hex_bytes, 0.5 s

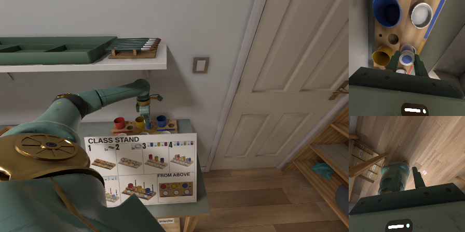R 408 486 -32, 4 100 4, 75 0 -66, 30. L -155 492 562, 0 100 0, 15 0 -99, 37. Base. Head 41 39. Camera 629, 0 63 78, 100 0 0

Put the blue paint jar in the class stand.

800800800800800800BAA800800800800800800B709F2639801800800
